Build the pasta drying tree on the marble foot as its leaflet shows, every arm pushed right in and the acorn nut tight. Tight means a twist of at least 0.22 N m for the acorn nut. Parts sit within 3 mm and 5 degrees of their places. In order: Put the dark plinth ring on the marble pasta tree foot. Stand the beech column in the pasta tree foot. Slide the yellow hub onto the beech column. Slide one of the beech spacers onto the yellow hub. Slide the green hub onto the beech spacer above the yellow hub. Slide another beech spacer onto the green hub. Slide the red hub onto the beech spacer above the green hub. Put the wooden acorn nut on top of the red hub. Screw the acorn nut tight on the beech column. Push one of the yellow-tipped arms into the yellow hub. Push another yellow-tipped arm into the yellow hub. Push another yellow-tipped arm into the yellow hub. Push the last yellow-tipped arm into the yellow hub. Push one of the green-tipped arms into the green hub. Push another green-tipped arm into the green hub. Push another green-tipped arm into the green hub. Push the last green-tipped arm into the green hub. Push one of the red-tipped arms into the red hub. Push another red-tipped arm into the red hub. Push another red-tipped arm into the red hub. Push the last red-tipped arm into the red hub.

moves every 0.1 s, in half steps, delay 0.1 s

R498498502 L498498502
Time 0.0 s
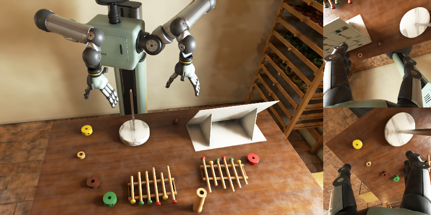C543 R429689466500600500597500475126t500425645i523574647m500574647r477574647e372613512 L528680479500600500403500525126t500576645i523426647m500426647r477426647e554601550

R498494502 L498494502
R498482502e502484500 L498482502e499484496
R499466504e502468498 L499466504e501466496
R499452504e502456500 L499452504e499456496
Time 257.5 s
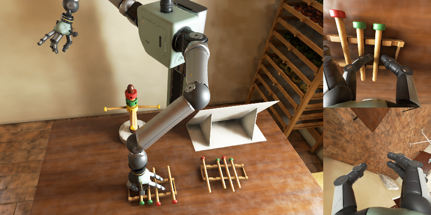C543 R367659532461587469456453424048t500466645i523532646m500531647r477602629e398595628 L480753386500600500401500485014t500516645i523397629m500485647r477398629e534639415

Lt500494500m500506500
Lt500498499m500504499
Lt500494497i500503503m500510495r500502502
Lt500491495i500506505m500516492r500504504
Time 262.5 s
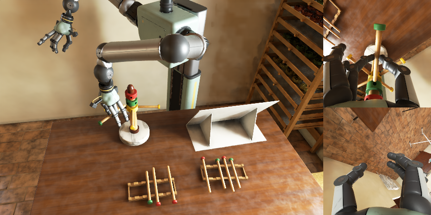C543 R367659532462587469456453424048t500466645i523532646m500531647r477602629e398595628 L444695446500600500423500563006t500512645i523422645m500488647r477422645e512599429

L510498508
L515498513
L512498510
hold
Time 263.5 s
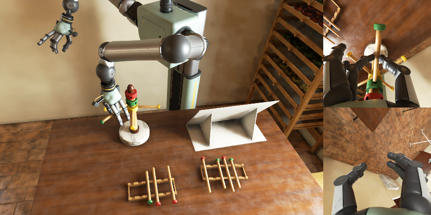C543 R367660532462587469456453424048t500466645i523532646m500531647r477602629e398595628 L446694448500600500423500563006t500512645i523422645m500488647r477422645e513598428

L508498511
L508498511
L507498507
hold
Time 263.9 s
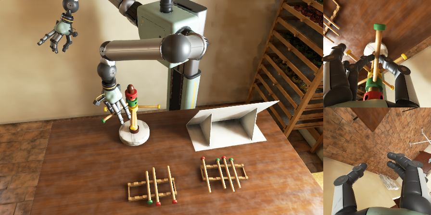C543 R367659532462587469456453424048t500466645i523532646m500531647r477602629e398595628 L447694450500600500423501563006t500512645i523422645m500488647r477422645e514598428

hold
hold
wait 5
L507500507
L513500514
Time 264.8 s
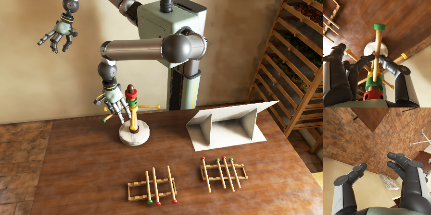C543 R367660532462587469456453424048t500466645i523532646m500531647r477602629e398595628 L448695451501600500423501563006t500512645i523422645m500488647r477422645e514598428

L513498516
L513496514
L510498508
hold
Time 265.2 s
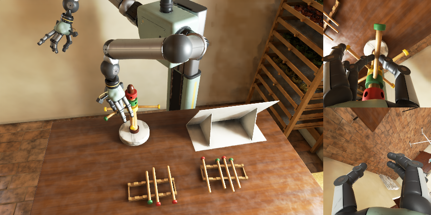C543 R367659532462587469456453424048t500466645i523532646m500531647r477602629e398595628 L450694453500600500423500563006t500512645i523422645m500488647r477422645e515598428

hold
L505498503
L505498505
L505498505
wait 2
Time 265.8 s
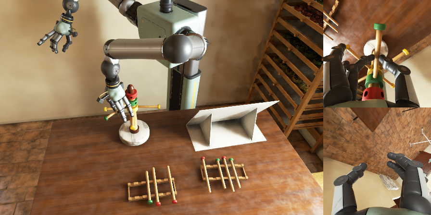C543 R367660532462587469456453424048t500466645i523532646m500531647r477602629e398595628 L450694454500600500423500563006t500512645i523422645m500488647r477422645e515598428

Lt500495498m500509496
Lt500499500m500501500
Lt500501500m500499500
L505500503t500501500
Lt500501500m500500499
Lt500501500m500499500
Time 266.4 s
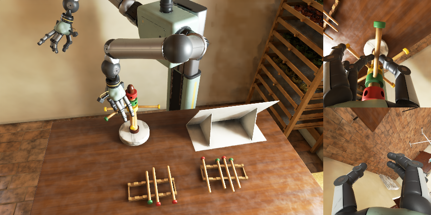C543 R367659532461587469456453424048t500466645i523532646m500531647r477602629e398595628 L450694454500600500423500563010t500514645i523422645m500486647r477422645e515598428

Lt500505500m500496500
Lm500496500
Li500494497r500494497
Li500487493m500499500r500487493
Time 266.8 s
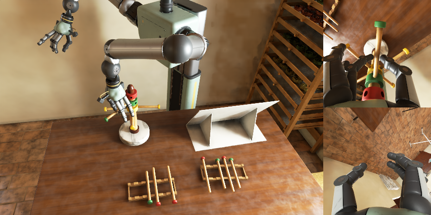C543 R367660532462587469456453424048t500466645i523532646m500531647r477602629e398595628 L450695454500600500423500563017t500518645i523422645m500483647r477422645e515598428

Li500486492r500486492
Li500484490r500484490
Li500487491r500487491
Li500490493
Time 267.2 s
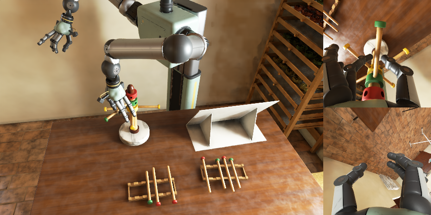C543 R367660532462587469456453424048t500466645i523532646m500531647r477602629e398595628 L450694454500600500423500563019t500519645i523405635m500482647r477405635e515598428

L502486500r500495496
L502466500i500497498
L508462490500496502500r500498498
L517478474500494500500
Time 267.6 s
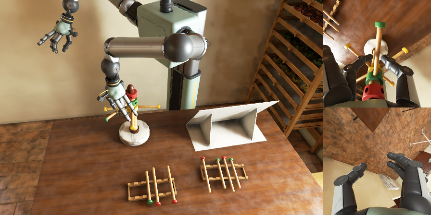C543 R367660532462587469456453424048t500466645i523532646m500531647r477602629e398595628 L450690454500600500422500563019t500519645i523398629m500482647r477398630e517596428

L526498458500490500500i500499499e531502492
L529514449500488500500e534510487
L535528438500484500500e537522481
L544540424500478500500e544532475
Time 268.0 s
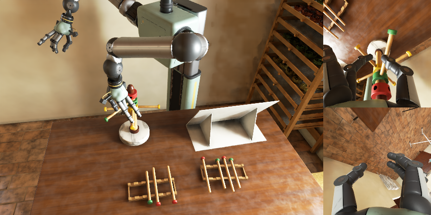C543 R367660532462587469456453424048t500466645i523532646m500531647r477602629e398595628 L455691444500600500418500557019t500519645i523399631m500482647r477397629e525598425

L550552415500472500500e550540474
L552556410498468500500e548542476
L552558410498466500500e545542481
L552560412498464500500e542542484
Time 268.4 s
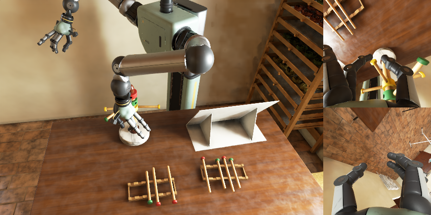C543 R367659532461587469456453424048t500466645i523532646m500531647r477602629e398595628 L465702426500600500407500538019t500519645i523399631m500482647r477397629e536607420

L550564413498464500500e536544485
L550566415500464500500e530540488
L550568415500466500500e528550488
L549570419498466500500e526558489
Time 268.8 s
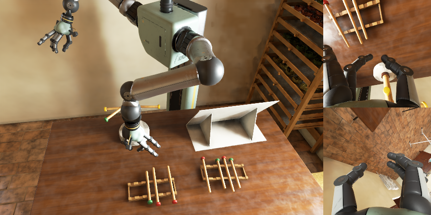C543 R367659532461587469456453424048t500466645i523532646m500531647r477602629e398595628 L476717407500600501401500512019t500519645i523399631m500482647r477397629e544617417

L549572427498470500500e518560490
L544572434498474500500e515554493
L537564448498480500500e505548495
L528552464498486500500e506540497
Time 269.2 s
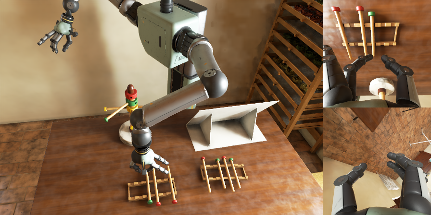C543 R367659532461587469456453424048t500466645i523532646m500531647r477602629e398595628 L486732391500600501400500491019t500519645i523399631m500482647r477397629e547629416

L517532480498492500500e502528498
L507512495
hold
hold
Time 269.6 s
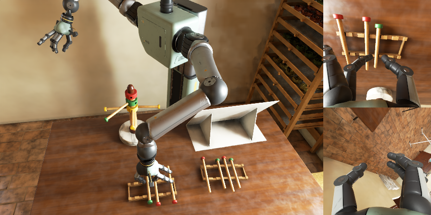C543 R367659532461587469456453424048t500466645i523532646m500531647r477602629e398595628 L489739387500600500401500486019t500519645i523399631m500482647r477397629e548632416

L500496502
hold
hold
hold
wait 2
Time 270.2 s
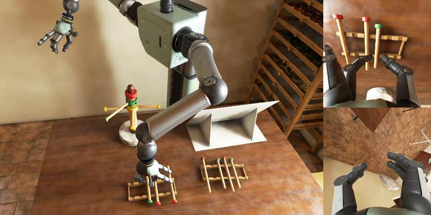C543 R367659532461587469456453424048t500466645i523532646m500531647r477602629e398595628 L489738387500600500401500486019t500519645i523399631m500482647r477397629e548632416

L501498504
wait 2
L500496502
hold
L500500502
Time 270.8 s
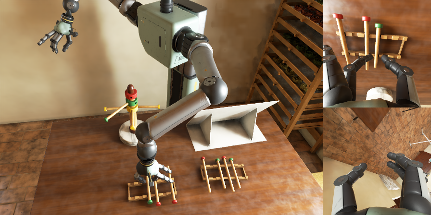C543 R367659532461587469456453424048t500466645i523532646m500531647r477602629e398595628 L489738387500600500401500486019t500519645i523399631m500482647r477397629e548632416

L500516500
L502532500
L502538500
L502538500
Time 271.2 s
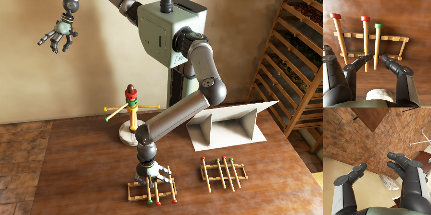C543 R367659532461587469456453424048t500466645i523532646m500531647r477602629e398595628 L489743387500600500401500486019t500519645i523399631m500482647r477397629e546635415

L502532500
L502530502
L500526502
L500524502
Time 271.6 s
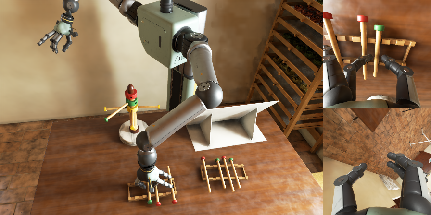C543 R367659532461587469456453424048t500466645i523532646m500531647r477602629e398595628 L489751387500600500401500486019t500519645i523399631m500482647r477397629e544638415

L500514502
hold
Lm500499500
hold
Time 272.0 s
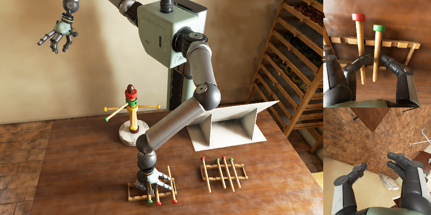C543 R367659532461587469456453424048t500466645i523532646m500531647r477602629e398595628 L489753387500600500401500486018t500519645i523399631m500483647r477397629e543639415

Lt500498500m500501500
Lt500495500m500504500
hold
Lt500495500m500505500
Lt500495500m500505500
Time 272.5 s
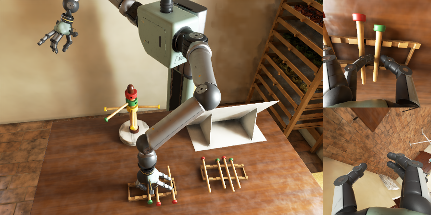C543 R367659532461587469456453424048t500466645i523532646m500531647r477602629e398595628 L489753387500600500401500486011t500515645i523399631m500487646r477397629e544639415

Lt500499500m500501500
Lt500496498i500499499m500507497r500502502
Lt500492496i500503502m500513494r500506505
Lt500489495i500506505m500516492
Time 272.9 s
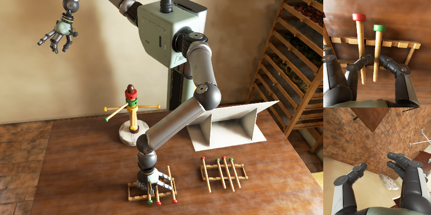C543 R367659532461587469456453424048t500466645i523532646m500531647r477602629e398595628 L489753387500600500401500486008t500514645i523399631m500488647r477398629e544639415

Li500507506m500515493r500506505
Li500505504m500516493r500506505
Li500504503r500506505
L502494502i500504502r500507505
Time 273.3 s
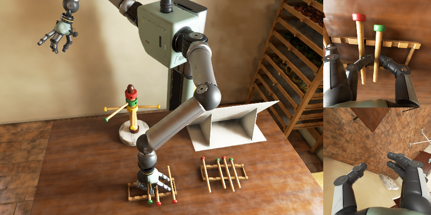C543 R367659532461587469456453424048t500466645i523532646m500531647r477602629e398595628 L489753387500600500401500486006t500513645i523407638m500489646r477405636e544639415

L502480502i500503502r500506504
L500466502
L500458502i500504503r500504502
L502456502i500503502r500504502
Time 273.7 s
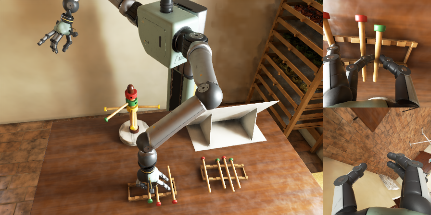C543 R367659532461587469456453424048t500466645i523532646m500531647r477602629e398595628 L489749387500600500401500486006t500513645i523411640m500489646r477412640e546637415

L502458502i500501501r500504502
L500464502i500499499r500505503
L500478502
hold
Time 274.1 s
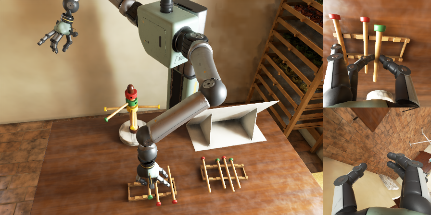C543 R367659532461587469456453424048t500466645i523532646m500531647r477602629e398595628 L489741387500600500401500486006t500513645i523413641m500489646r477417643e548634416

Li500502501
hold
L500494502i500504502
L497474505500504500500
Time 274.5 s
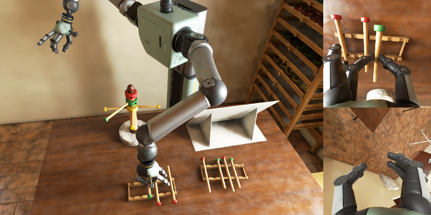C543 R367659532461587469456453424048t500466645i523532646m500531647r477602629e398595628 L489740387500600500401500486006t500513645i523415642m500489646r477419644e548634415

L489448506500512500500i500503501
L480420512500520500500i500503501e492464502
L473402518500526500500i500504502e493450504
L466394525500534500500i500504502
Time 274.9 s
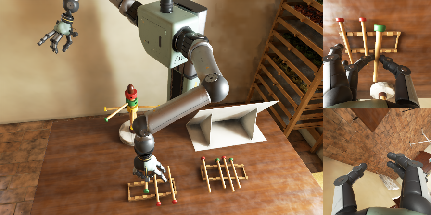C543 R367659532461587469456453424048t500466645i523532646m500531647r477602629e398595628 L485725389500600500400500499006t500513645i523419643m500489646r477419644e548626416

L459394532500538500500
L453398540500540500500e467442509
L448404547500542498500e458434512
L443410554500544498500e449428518
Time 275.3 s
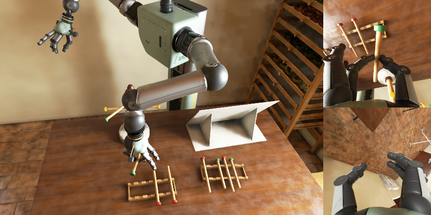C543 R367659532461587469456453424048t500466645i523532646m500531647r477602629e398595628 L475703397500600499404500529006t500513645i523421645m500489646r477419644e543614418

L443416560502544500500e447428523
L440422567502546500500e447428529
L439428571500548500500e443436532
L437436575500550500500e441448532
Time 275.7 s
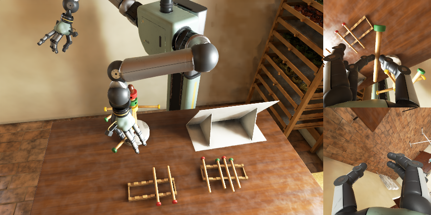C543 R367660532461587469456453424048t500466645i523532646m500531647r477602629e398595628 L461686410500600499420500560006t500513645i523421645m500489646r477419644e533599424

L436442578502550500500e438444539
L434446578502550500500e435446543
L430450581500550500500e434456546
L429456587500552500500e432466546
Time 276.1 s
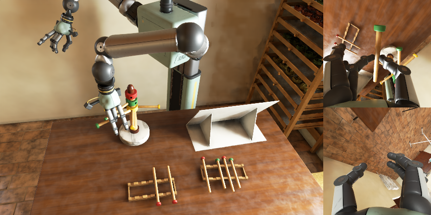C543 R367660532461587469456453424048t500466645i523532646m500531647r477602629e398595628 L446675427500600499448501586006t500513645i523421645m500489646r477419644e520587433

L432460589500552500500e434470548
L434462590502552502500
L437468592502550502500
L441476595500548500500
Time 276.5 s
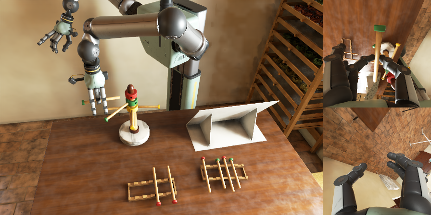C543 R367659532461587469456453424048t500466645i523532646m500531647r477602629e398595628 L431667447500600500485500599006t500513645i523421645m500489646r477419644e506581444

L446484600500548500500
L457498604500548500500
L472512607500546502500
L496534605502544502500
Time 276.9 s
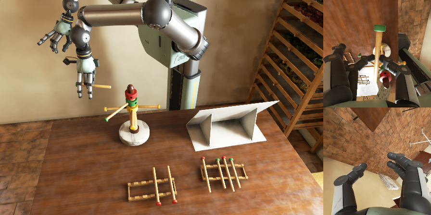C543 R366660532462587469456453424048t500466645i523532646m500531647r477602629e398595628 L421666470500600499520501598006t500513645i523421645m500489646r477419644e495579455

L517552595502542500500
L538568578502540500500
L551576563500536502500
L560576547500532502500
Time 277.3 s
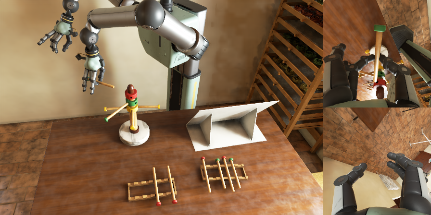C543 R367660532462587469456453424048t500466645i523532646m500531647r477602629e398595628 L428680488500600499549501587006t500513645i523421645m500489646r477419644e491583454

L562572537502528500500e496522480
L554558524502520500500e495518487
L538542515500514500500
L520520508
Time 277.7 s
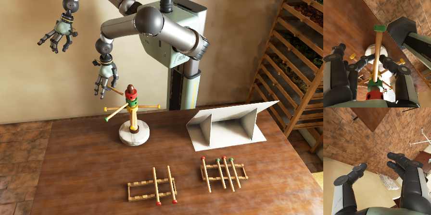C543 R367659532462587469456453424048t500466645i523532646m500531647r477602629e398595628 L438693494500600500563500578006t500513645i523421645m500489646r477419644e490586451

L509506502
hold
hold
hold
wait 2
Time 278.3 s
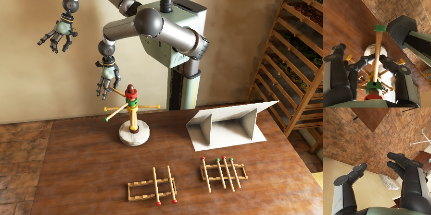C543 R367660532462587469456453424048t500466645i523532646m500531647r477602629e398595628 L439694494500600500563500578006t500513645i523421645m500489646r477419644e490587451

L504498497
hold
hold
L504500499
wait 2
L507500496
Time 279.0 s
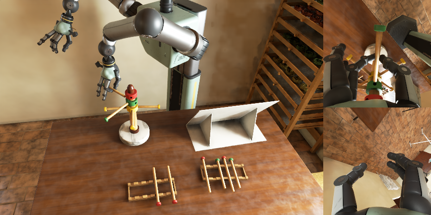C543 R367660532462587469456453424048t500466645i523532646m500531647r477602629e398595628 L439694494500600500563500578006t500513645i523421645m500489646r477419644e490587451

L513500493500502502500
L517500493
L515500493500502500500
L509500496
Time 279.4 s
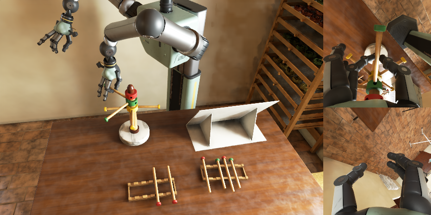C543 R367660532462587469456453424048t500466645i523532646m500531647r477602629e398595628 L441695492500600500564500577006t500513645i523421645m500489646r477419644e492587449

hold
hold
hold
hold
L507498496
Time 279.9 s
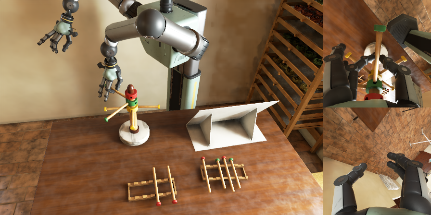C543 R366660532462587469456453424048t500466645i523532646m500531647r477602629e398595628 L442695492500600500564500577006t500513645i523421645m500489646r477419644e492587449

L509498494
L513498491
L515500491
hold
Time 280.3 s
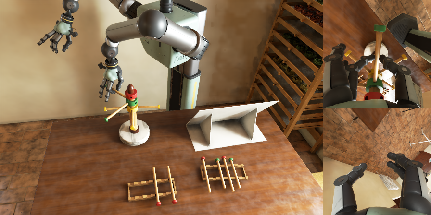C543 R367660532462587469456453424048t500466645i523532646m500531647r477602629e398595628 L444695491500600500564500577006t500513645i523421645m500489646r477419644e494587447

hold
L502498500
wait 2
L509498494
L517498491
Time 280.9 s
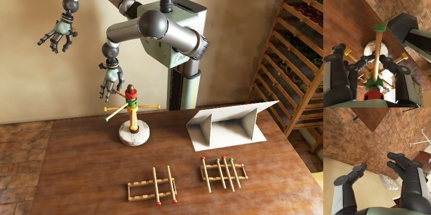C543 R366660532462587469456453424048t500466645i523532646m500531647r477602629e398595628 L444695490500600500564500577006t500513645i523421645m500489646r477419644e495587447

L518498488
L516498489
L511498494
hold
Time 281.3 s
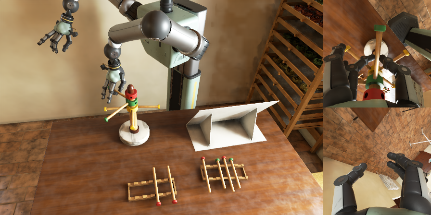C543 R367660532462587469456453424048t500466645i523532646m500531647r477602629e398595628 L446695488500600500564500577006t500513645i523421645m500489646r477419644e497587445

hold
hold
Lt500493497i500501500m500511495
Lt500498499m500503499
Lt500501500i500499500m500499500
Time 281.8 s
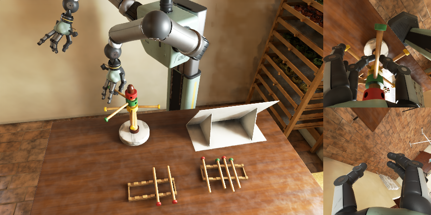C543 R367660532462587469456453424048t500466645i523532646m500531647r477602629e398595628 L447695488500600500564500577004t500512644i523422645m500490646r477419644e497587445

Lt500501500i500499500m500499500
Lt500501500m500499500
Lt500501500m500499500
Lt500503500m500498500
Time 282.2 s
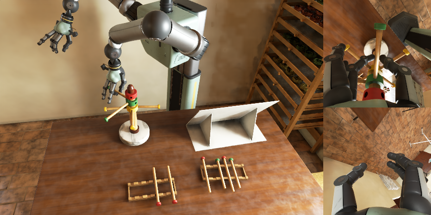C543 R367660532462587469456453424048t500466645i523532646m500531647r477602629e398595628 L447695488500600500564500577010t500514645i523421645m500487646r477419644e497587445

L502498500t500504500m500497499
hold
Li500490495m500498500r500491495
Li500486492m500498501r500485490
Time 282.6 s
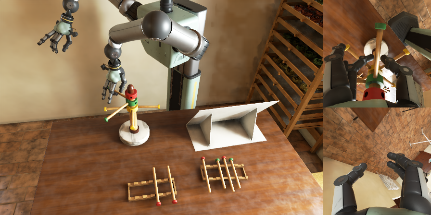C543 R367660532462587469456453424048t500466645i523532646m500531647r477602629e398595628 L447695488500600500564500577015t500518645i523421645m500485646r477419644e497587445

Lt500501500i500486492r500485490
L504496499i500489493r500488491
L504478499i500491493r500491493
L502458498500496500500
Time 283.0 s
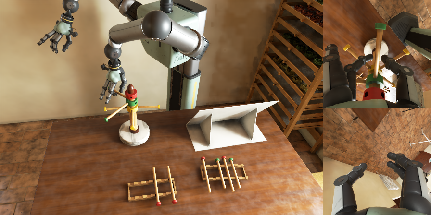C543 R366660532462587469456453424048t500466645i523532646m500531647r477602629e398595628 L447694488500600500564500577018t500519645i523405635m500483647r477402634e498586445

L502448491500486500500
L502448481500474500500r500498498
L504450469500466500500i500496497
L504450458500458500500
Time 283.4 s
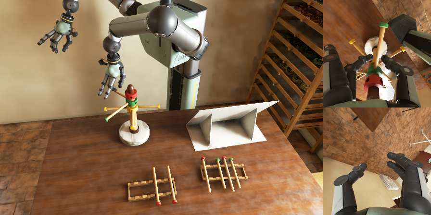C543 R367659532462587469456453424048t500466645i523532646m500531647r477602629e398595628 L447683485500600500553500585018t500519645i523403634m500483647r477398630e505582444

L503446444500446500500i500496497r500498498e543486490
L505444434500438500500i500496496e545486489
L510450427500432500500e544494485
L514460426500430500500i500497497e539502482
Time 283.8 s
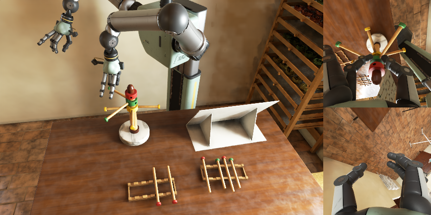C543 R367659532462587469456453424048t500466645i523532646m500531647r477602629e398595628 L447672472500600500514500599018t500519645i523400632m500483647r477399631e515579441

L522480424500428500500e539510478
L530500427500428500500e538514474
L536514432498430500500e539508482
L538520435498430500500i500496496e538508484
